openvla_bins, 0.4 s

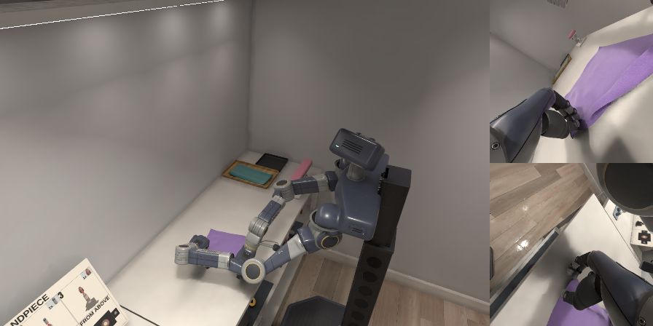R 2 475 1455, -7 62 78, -47 67 -57, 29, tips 15 26 124, 24 70 125, 6 70 125, -10 40 66, -21 39 59. L -200 417 1557, -10 57 82, -49 69 -53, 0, tips 16 -39 125, 24 -51 126, 6 -49 126, -10 -43 56, -22 -42 51. Base. Camera 1179, 2 -86 -51

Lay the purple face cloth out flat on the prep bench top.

131 107 116 128 128 128 71 128 128 128 128 128 128 128 127 128 128 128 128 128 128 128 128 128 128 128 128 127 0 128 128 128 128 128 128 128 128 128 128 128 128 128 128 128 128 128 128
